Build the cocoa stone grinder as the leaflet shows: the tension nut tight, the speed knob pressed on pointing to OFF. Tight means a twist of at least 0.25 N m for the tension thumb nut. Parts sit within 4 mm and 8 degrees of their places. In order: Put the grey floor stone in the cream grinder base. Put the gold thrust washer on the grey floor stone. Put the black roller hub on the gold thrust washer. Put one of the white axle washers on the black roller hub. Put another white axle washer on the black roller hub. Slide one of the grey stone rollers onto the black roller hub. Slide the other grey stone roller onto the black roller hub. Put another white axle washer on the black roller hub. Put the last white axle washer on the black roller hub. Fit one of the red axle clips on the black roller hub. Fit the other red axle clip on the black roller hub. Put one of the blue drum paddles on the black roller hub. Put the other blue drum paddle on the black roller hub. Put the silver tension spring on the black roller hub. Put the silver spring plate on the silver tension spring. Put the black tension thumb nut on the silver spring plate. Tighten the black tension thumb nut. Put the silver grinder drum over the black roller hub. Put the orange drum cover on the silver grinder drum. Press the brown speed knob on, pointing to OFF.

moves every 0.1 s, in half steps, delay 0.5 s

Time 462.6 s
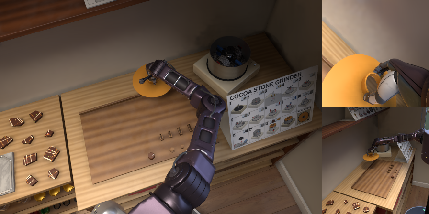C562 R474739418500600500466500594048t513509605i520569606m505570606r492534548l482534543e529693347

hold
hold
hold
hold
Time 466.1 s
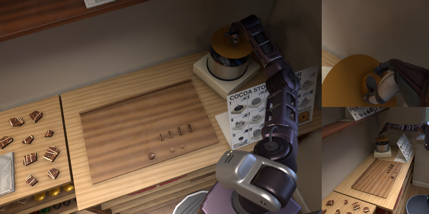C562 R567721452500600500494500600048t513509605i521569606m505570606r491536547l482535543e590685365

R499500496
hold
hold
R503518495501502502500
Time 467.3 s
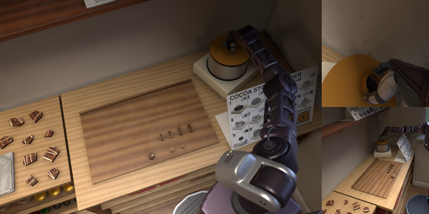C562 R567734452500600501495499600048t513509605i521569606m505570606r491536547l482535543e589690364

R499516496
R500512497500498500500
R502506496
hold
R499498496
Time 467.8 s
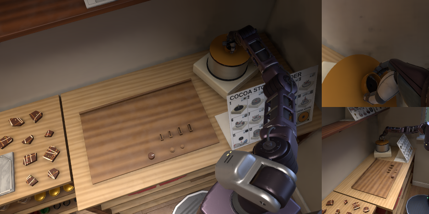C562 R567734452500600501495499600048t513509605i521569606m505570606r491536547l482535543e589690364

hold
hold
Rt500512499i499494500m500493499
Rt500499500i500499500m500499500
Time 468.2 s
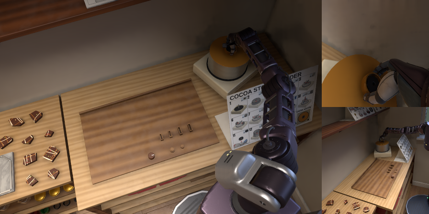C562 R567737452500600500494500600048t513509605i521569606m505570606r491536547l482535543e589691364

Rt500498500i500502500m500502500
Rt500496500i500504500m500504500
Rt500490500i500510500m500510500r500500501l500500501
Rt500489499i500512499m500513499r500499504l500499503
Rt499492499i499508499m500507499r500499503l500499502
Rt499497500r500499505l501499504
R500492497r500499504l500500503
R500482497r500499504
R500470497r500500502l500500501
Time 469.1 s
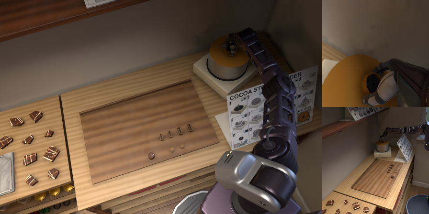C562 R567737452500600500494500600063t513502605i521577606m505578606r491536548l481535544e589691364

R500460497r500500502l501500501
R497462497
hold
Rl500499501
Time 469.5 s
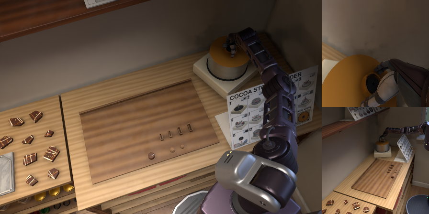C562 R567736452500600500494500600073t512496605i520582605m505582605r491534553l482534548e589691364

R500498497
hold
hold
Rm500494500
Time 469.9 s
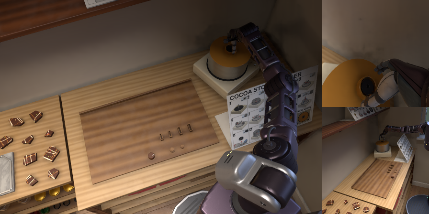C562 R567730452499600500494499600073t512497605i520582605m505582605r491534556l482534549e590689364

Rt500497499i497503500m499477494
Rt500495499i494506499m499459476
Rt500493499i494506499m500462462
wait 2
Rm501498494
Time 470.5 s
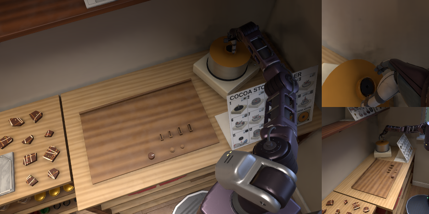C562 R567729452499600500494500600072t512497605i520582605m505579605r491534556l482533550e590689364

Rm500500495
R500494497t500509501i499495501
R499470498t500517501i499489501
R500446500i499485501
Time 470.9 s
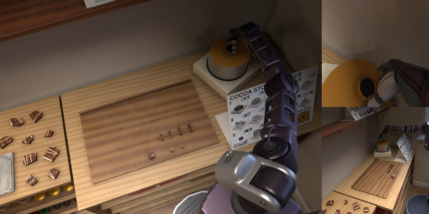C562 R567729452500600500494500600061t512490603i513589604m505537568r491534556l482533550e590689364

R500454500t500512500i500487500
Rt500507500i500489500
Rt500505500i500495500
Rt500506500i500497500
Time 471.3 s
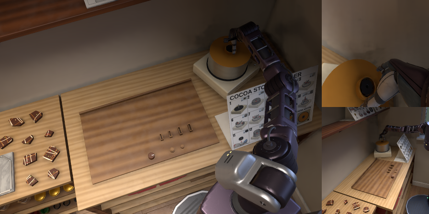C562 R567729452500600500494500600055t512494604i513586605m505537562r491534556l482533550e590689364

Rt501511499i501492500m500500498r500500498l501500499
Rt501502500i501495500m501500500r500500499l501500500 B501502501
Rt500497500i500501500m500500501r501500500 B503507506
Rr500500501l500500501 B506514512
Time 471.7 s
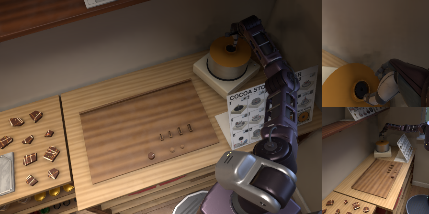C562 R567722452500600500494500600032t512509604i512570605m505537562r491534556l482533550e590686365

B509522519
Ri500501500 B513529524
B516536530
B517541535
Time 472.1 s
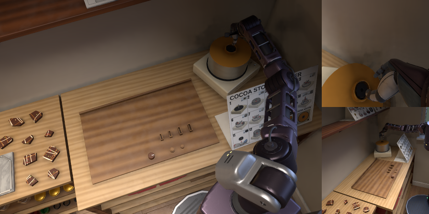C562 R566722452499600500494500600022t513516604i513564605m505537561r491534555l482533549e590686365

B519547540
B521553545
B523557549
B524559551
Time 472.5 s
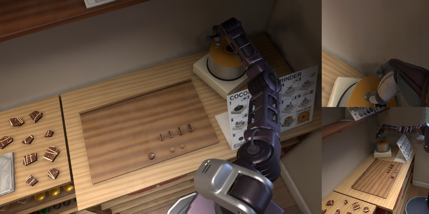C562 R542722450499600500487500599029t512511604i513568605m505537563r491534556l482533550e574686365

B525562552
R503498496 B526565554
B526566555
B525564554
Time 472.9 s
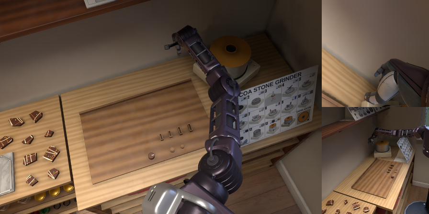C562 R495722440499600500475500597029t512511604i513568605m505537563r491534556l482533550e540686360

B525563553
B525562552
B523558549
B522555547
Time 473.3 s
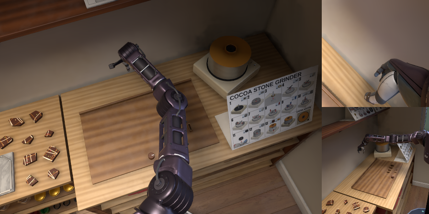C562 R445722423499600500461500592029t512511604i513568605m505537563r491534556l482533550e495686348

B520550543
B518545538
B517540534
B514533528
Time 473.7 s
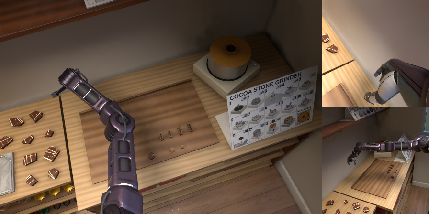C562 R385722390500600500445500584029t512511604i513568605m505537563r491534556l482533550e453686329

B511526522
B508518516
B505511510
hold
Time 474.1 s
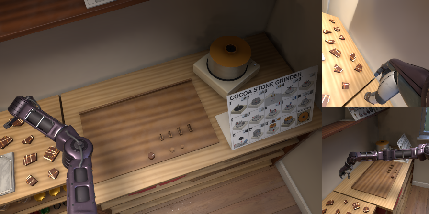C562 R347722361500600500435500576029t512511604i513568605m505537563r491534556l482533550e421686308

hold
hold
hold
hold
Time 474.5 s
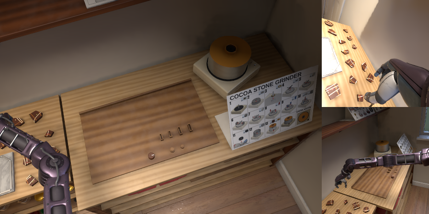C562 R330722345500600500430500572029t512511604i513568605m505537563r491534556l482533550e405686295

R524506494500512500500
R550516494500524500500
R572522491500532500500
R580522489500536500500
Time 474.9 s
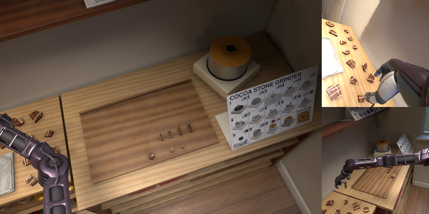C562 R330722345499600500430500572029t512511604i513568605m505537563r491534556l482533550e404686294

R582522487500538500500
R580524487500540500500
R580526489498540500500
R582528493498540498500
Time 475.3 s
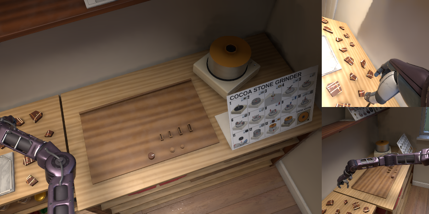C562 R334724344499600500436500577029t512511604i513568605m505537563r491534556l482533550e409687295

R582530491498540498500
R582530489498540500500
R584530487500540500500
R582528489500540498500
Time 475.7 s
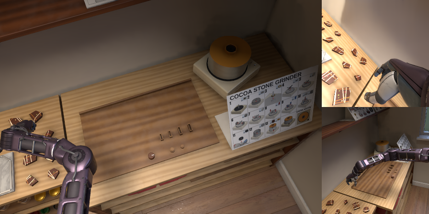C562 R352730342499600501462499592029t512511604i513568605m505537563r491534556l482533550e425683299

R582528489498540498500
R580526489498540500500
R582526487500540500500
R584526487500540498500
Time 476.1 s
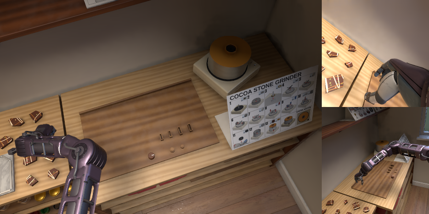C562 R369736341499600500489500599029t512511604i513568605m505537563r491534556l482533550e434673300

R582526489500540498500
R582526491500540498500
R580528489500540500500
R582528487498540500500
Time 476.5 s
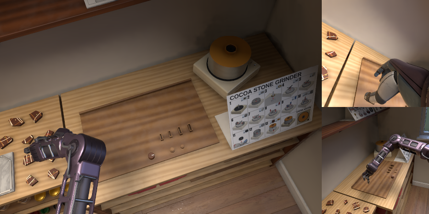C562 R384741340499600500513500599029t512511604i513568605m505537563r491534556l482533550e437661300

R582530489498540498500
R580530491500538498500
R578528491500540498500
R578524491500540500500
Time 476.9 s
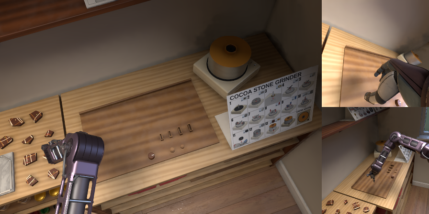C562 R403748338500600500544500590029t512511604i513568605m505537563r491534556l482533550e437656300

R578524489500540500500
R580522487500540498500
R580524487500538498500
R580526489500538500500
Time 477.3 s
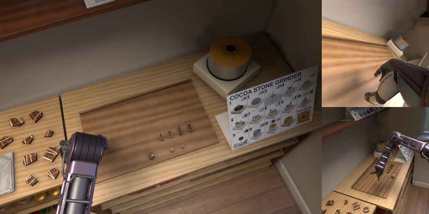C562 R419754336500600500567500574029t512511604i513568605m505537563r491534556l482533550e438655300

R582528489500540500500
R580526489500540498500
R580524491500538498500
R580524491500538500500
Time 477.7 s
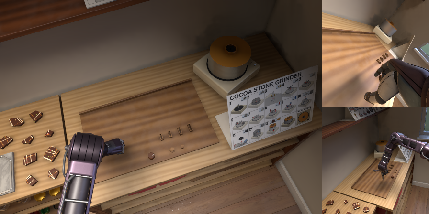C562 R434758335500600500584500555029t512511604i513568605m505537563r491534556l482533550e439656300

R568522491500534500500
R552518492500526500500
R530508496500514498500
hold
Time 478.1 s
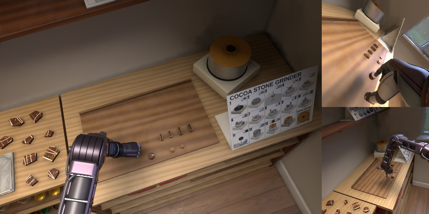C562 R452765333500600500596500526029t512511604i513568605m505537563r491534556l482533550e440659300

hold
R498498498500500500500
hold
hold
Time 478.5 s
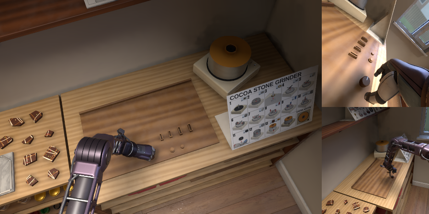C562 R465769333499600500600501506029t512511604i513568605m505537563r491534556l482533550e441665300

R508526502
R516552508500498500500
R514556506
R506540502
R500520498
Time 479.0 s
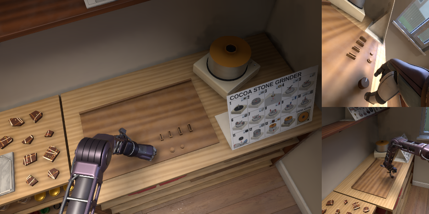C562 R466769333500600500600500504029t512511604i513568605m505537563r491534556l482533550e441666300

R498506496
hold
hold
hold
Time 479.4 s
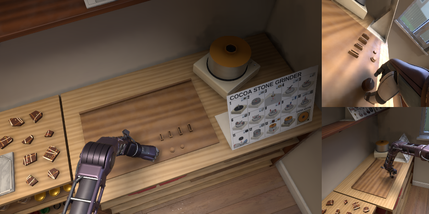C562 R468777334500600499600500505029t512511604i513568605m505537563r491534556l482533550e442674300

hold
R498498498
R496498500
hold
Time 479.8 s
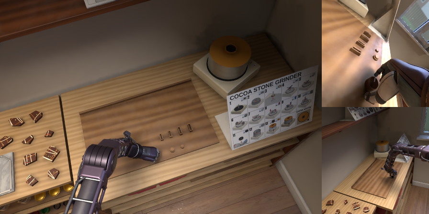C562 R469780334500600500600500505029t512511604i513568605m505537563r491534556l482533550e442677299

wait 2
Rt500505500i500495500
hold
Rt500505500i500495500
Rt500504500i500495500
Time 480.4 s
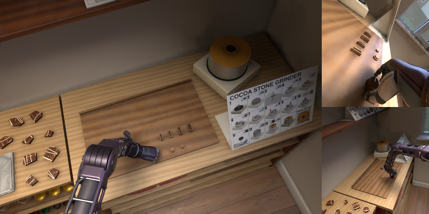C562 R468780334500600500600500505029t512511604i513568605m505537563r491534556l482533550e442678299

Rt500504500i500495500
Ri500495500
Rt500504500i500495500
Rt500504500i500495500
Rt500502499i500497499
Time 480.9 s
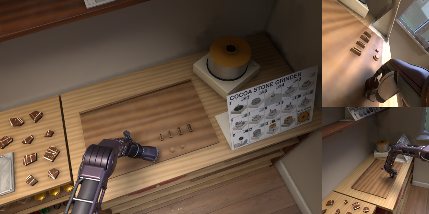C562 R468780334500600500600500505022t513516604i513563605m505537563r491534556l482533550e442678299

Rt501510498i501489497m500500498r500500498l500500498
R498488496t502518495i503482494m500500497l501500498
R496470496t502521494i503481493r500500497
R498456498t502521494i503480494m500500497l501500498
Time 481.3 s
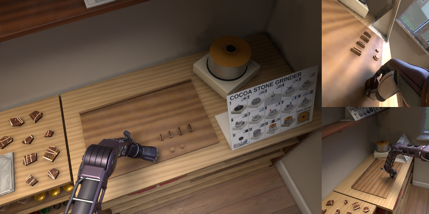C562 R468780334500600500600500505016t513519604i513558606m505537563r491534556l482533550e442678299

R498452498m500500497r500500498
R498460498r500500498l500500498
R498478498i502481493m500500497r500500498l500500498
hold
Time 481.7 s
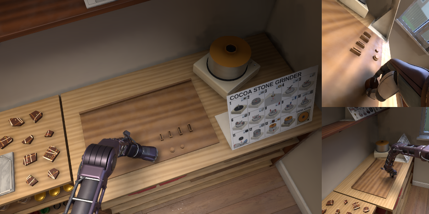C562 R468779334500600500600500505014t513520604i513556605m505537560r491533554l482533549e442677299

Rm500500498r500500498l500501498
Rm500500498r500500498
R498496498500498500500
R488484496500488500500
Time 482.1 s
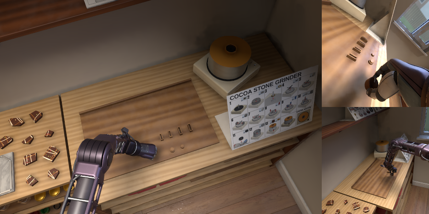C562 R468770334500600500600500505014t512520604i514556606m505537557r492533552l482533546e441668300

R478470496500478500500m500501498r500501499l500501499
R470458496500468500500
R468454496500462500500
R464452498500460500500
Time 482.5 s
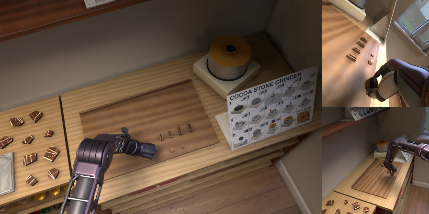C562 R468770334500600500600500505014t512520604i513556605m505537555r492533549l482534544e441667300

R460452500500460500500t503521493r500501499
R462452500500460500500
R464452498500460500500
R466450496500460500500
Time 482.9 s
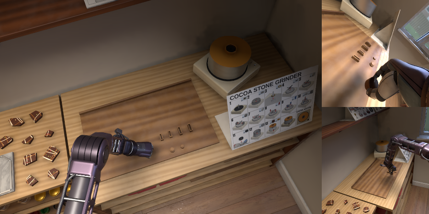C562 R464764334500600499597500522014t512520604i513556605m505538553r492534548l482535544e440661300

R464450496500460500500
R464450498500458502500e512452482
R464452498500460502500e526456480
R466454498500460500500e530460478
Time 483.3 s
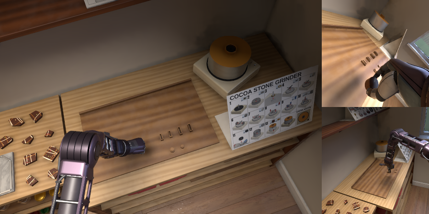C562 R457754334500600499587500549014t513521604i513556605m505538552r492535548l482535543e438649299

R466456498500460500500e532466478
R464460498500460500500
R464466498500460500500
R462472498500458500500
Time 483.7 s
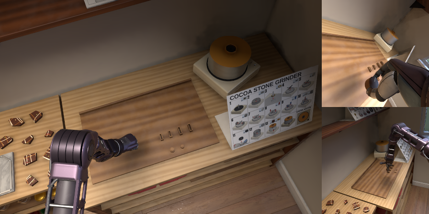C562 R450746334500600500572500570014t513521604i513556605m505538552r492535548l482535543e437638295

R462476498500460500500
R464480498500460502500
R464484498500460502500
R464486496500458500500
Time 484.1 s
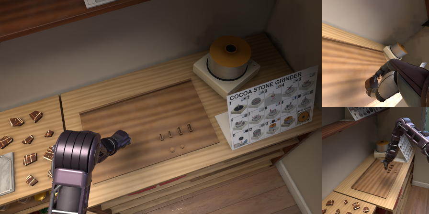C562 R443736334500600500546500589014t513521604i513557605m505538552r492535548l482535543e443631291

R464486496500460500500
R464490498500460500500
R464496500500460502500
R464498500500458502500
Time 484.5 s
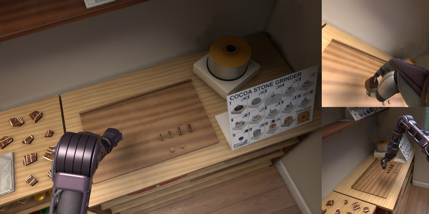C562 R435731334500600500518500598014t513521604i513557605m505538552r492535548l482535543e446627288

R462498498500458500500
R462498498500460500500
R462498498500460500500
R460498498500460502500
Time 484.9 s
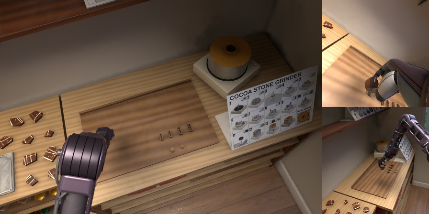C562 R428729334501600500490501599014t513521604i513557605m505538552r492535548l482535543e450626286

R462498498500460502500
R462498498500460500500
R464498498500460500500
R468498498500466500500
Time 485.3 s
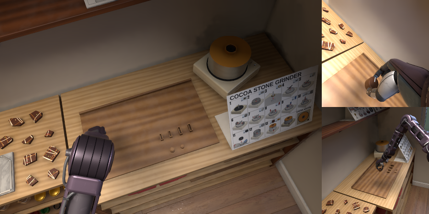C562 R421729334500600499461501592014t513521604i513557605m505538552r492535548l482535543e453628286

R476498498500474502500
R486498498500484502500
hold
hold
